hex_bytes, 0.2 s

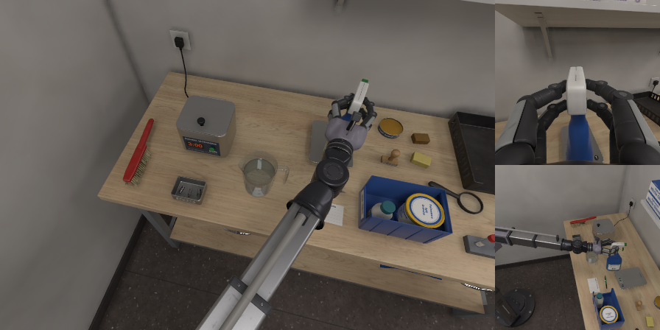R 287 509 498, 43 0 90, 90 1 -43, 17, tips 18 -17 145, 18 15 146, -18 20 146, -18 -21 146. Camera 897, 1 85 52, 100 -1 0

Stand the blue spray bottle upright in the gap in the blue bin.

8108E07EE69D80F7FCFB5800800800800800800800800800800800800
